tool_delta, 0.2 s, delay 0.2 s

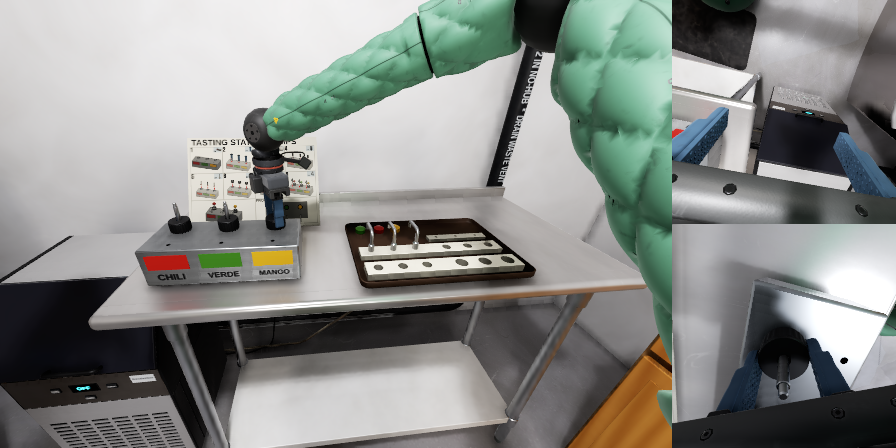R -151 289 588, 0 100 0, 54 0 -84, 47. L -551 143 278, 0 100 0, -99 0 -10, 110. Base. Head -6 27. Camera 1344, 0 46 89, 100 -1 0

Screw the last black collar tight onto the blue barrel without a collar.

R500500500500500501515 L500500500 B500500500 E501500
